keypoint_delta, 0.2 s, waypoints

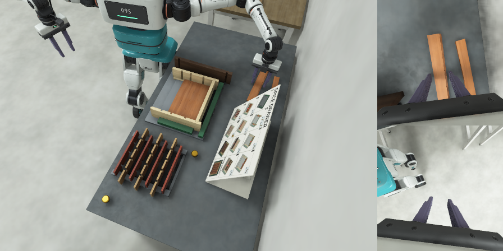R -596 822 906, 0 100 0, -68 0 -73, 47. L 384 994 854, 0 100 0, 89 0 -45, 55. Base. Camera 1021, 0 86 51, 100 0 0

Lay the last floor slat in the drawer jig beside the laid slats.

R500500500 L500505500500500500500500500 B500500500
